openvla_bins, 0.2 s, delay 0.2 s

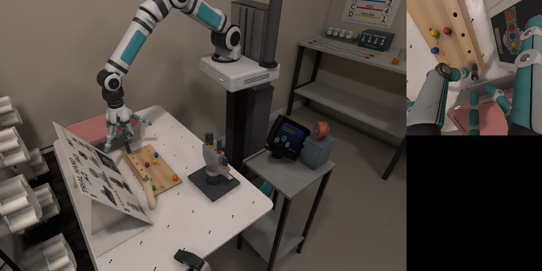R -333 2 1057, 4 80 60, -79 -35 51, 42, tips 0 -29 147, 111 -36 131, 17 23 147, -17 24 146, -113 -36 129. Base. Camera 743, -3 -80 -60

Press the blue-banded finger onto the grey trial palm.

128 136 133 128 127 127 51 128 130 128 128 128 128 126 126 128 130 126 128 128 128 128 128 128 128
